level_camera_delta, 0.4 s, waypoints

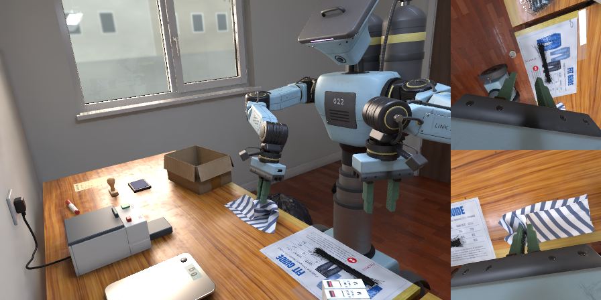R 76 434 856, -24 96 -14, -52 -1 85, 7. L 316 349 607, 0 100 0, -100 0 -2, 40. Camera 510, -3 30 96, 100 9 0

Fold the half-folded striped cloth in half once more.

R519533470500501499501 L500500500
